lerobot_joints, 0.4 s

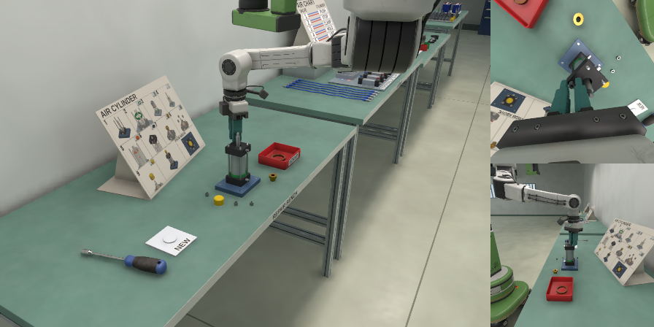R joints 55 75 -96 72 -103 80 130, 860 -142 160, 0 0 -100, -93 36 0, 14. Torso joints 570. Base. Camera -52 676 684, 65 -61 -45, -68 -73 1
{"j1.pos": 55.3, "j2.pos": 74.7, "j3.pos": -95.6, "j4.pos": 72.1, "j5.pos": -103.0, "j6.pos": 80.3, "j7.pos": 130.1, "grip.pos": 15, "t1.pos": 569.6, "forward.pos": 0.0, "left.pos": 0.0, "turn_left.pos": 0.0}

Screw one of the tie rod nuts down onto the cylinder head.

{"j1.pos": 55.1, "j2.pos": 76.7, "j3.pos": -98.6, "j4.pos": 72.2, "j5.pos": -100.2, "j6.pos": 77.9, "j7.pos": 79.8, "grip.pos": 15, "t1.pos": 569.6, "forward.pos": 0.1, "left.pos": 0.0, "turn_left.pos": 0.0}
